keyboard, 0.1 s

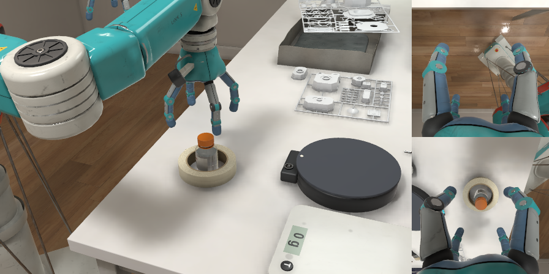R -26 388 704, 0 100 0, -38 0 93, 105, tips 0 -60 124, 59 0 124, 0 58 124, -58 0 124. L -209 287 1025, 0 100 0, 38 0 -93, 126, tips 0 73 123, 73 0 123, 0 -73 123, -73 0 123. Camera 518, -3 53 85, 100 5 0

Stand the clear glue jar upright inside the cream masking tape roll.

R> a4 r12 s9 z21 index 2 0 -1 middle 0 1 0 ring -1 0 -1
